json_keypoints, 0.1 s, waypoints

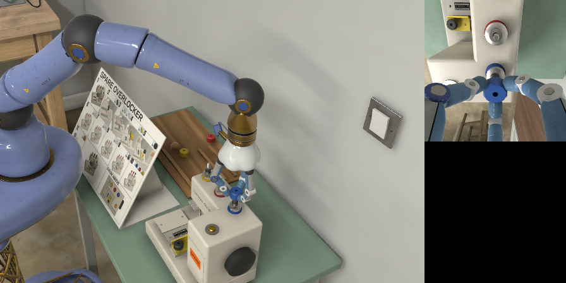R 343 -487 268, 0 0 -100, 74 -68 0, 23, tips 0 -20 146, 17 9 146, -17 10 146. Base. Camera -288 -1024 1037, 57 56 -61, 72 -69 4
{"arm": {"points": [342.9, -487.4, 387.7, 326.8, -472.8, 267.7, 358.7, -502.1, 267.7], "thumb": [0.0, -19.8, 146.1], "index": [17.2, 9.3, 146.0], "middle": [-16.8, 10.1, 146.2]}, "base": [0.0, 0.0, 0.000]}

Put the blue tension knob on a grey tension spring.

{"arm": {"points": [342.6, -486.9, 387.1, 334.5, -474.7, 267.1, 350.4, -499.1, 267.1], "thumb": [0.0, -12.0, 143.3], "index": [7.4, 3.2, 141.7], "middle": [-8.4, 3.0, 142.0]}}
